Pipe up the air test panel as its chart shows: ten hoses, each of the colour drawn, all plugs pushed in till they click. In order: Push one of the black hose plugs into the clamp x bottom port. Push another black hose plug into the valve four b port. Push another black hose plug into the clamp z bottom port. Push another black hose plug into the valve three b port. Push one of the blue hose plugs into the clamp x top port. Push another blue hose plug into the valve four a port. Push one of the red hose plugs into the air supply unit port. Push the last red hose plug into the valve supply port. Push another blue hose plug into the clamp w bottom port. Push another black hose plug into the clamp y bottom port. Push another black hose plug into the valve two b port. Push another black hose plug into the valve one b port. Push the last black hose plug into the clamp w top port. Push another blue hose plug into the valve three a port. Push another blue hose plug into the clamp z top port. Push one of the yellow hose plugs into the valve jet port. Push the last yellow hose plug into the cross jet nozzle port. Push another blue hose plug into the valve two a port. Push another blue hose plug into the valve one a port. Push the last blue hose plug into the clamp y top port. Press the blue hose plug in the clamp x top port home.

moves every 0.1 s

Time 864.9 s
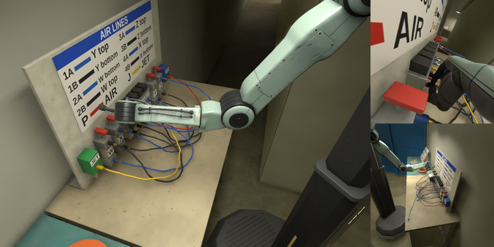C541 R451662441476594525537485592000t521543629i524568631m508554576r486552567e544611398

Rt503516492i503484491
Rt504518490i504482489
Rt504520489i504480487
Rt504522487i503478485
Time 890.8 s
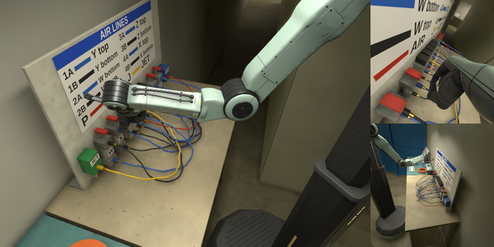C541 R451646418479598503530503595000t522548628i525562631m508553585r487549576e543598393

R500501501m500500496r500500497
R499507500m500500496r500500497
R498513500m500500496r500501497
R497515500m500500496r500501497
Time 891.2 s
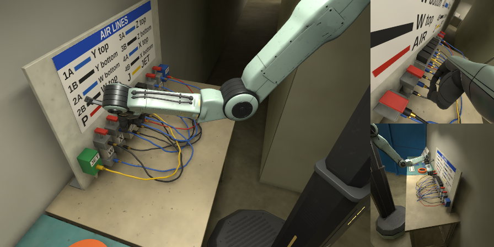C541 R450650419479598503530503595000t522548628i525562631m508553580r487549572e543598393

R497514501m500500497r500501497
R498511501m500500497r500501497
R499508501m500501497r500501497
R497505502r500501498
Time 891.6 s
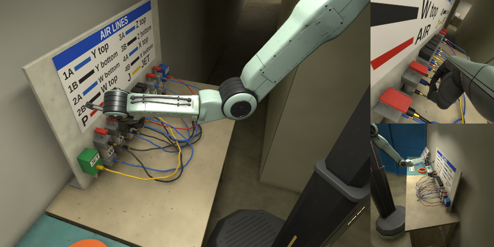C541 R449654419479598503530503595000t522548628i525562631m509554576r486551568e542597393

R496503502r500501499
R495502502
R495501502
R493501502
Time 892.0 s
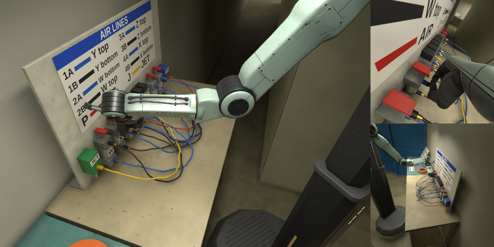C541 R448655420480598503531503595000t522549627i525561630m509554575r486551568e540596394

R491500502
hold
hold
hold
